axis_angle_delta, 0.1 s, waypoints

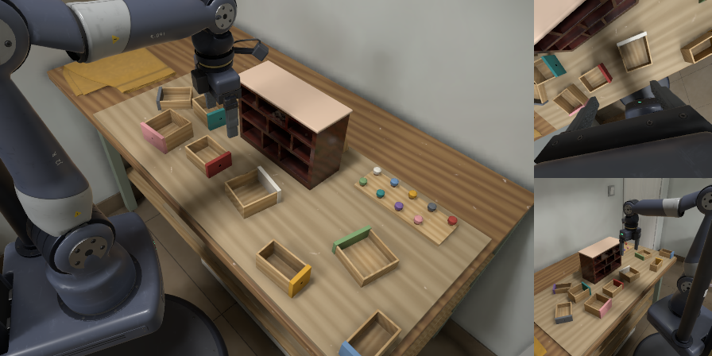R 373 147 237, 2 2 -100, 15 -99 -2, 95. Base. Camera 225 -510 747, 25 65 -72, 94 -35 1

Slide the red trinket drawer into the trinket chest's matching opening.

position: 1.0 2.5 -5.2; rotation: 0.17 -0.11 0.98 46.4; gripper: 9.0
